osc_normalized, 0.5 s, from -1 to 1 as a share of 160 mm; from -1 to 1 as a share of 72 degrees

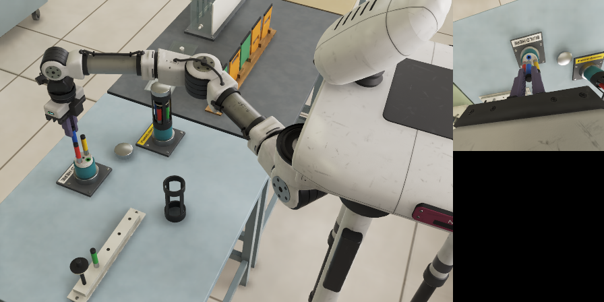R 891 -59 194, 0 0 -100, -3 -100 0, 13. Base. Camera 152 759 1205, 23 -66 -72, -93 -37 5

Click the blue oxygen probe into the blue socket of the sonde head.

[0.003, -0.001, -0.107, 0.000, 0.000, 0.000, 1.00, 0.000, 0.000, 0.000]
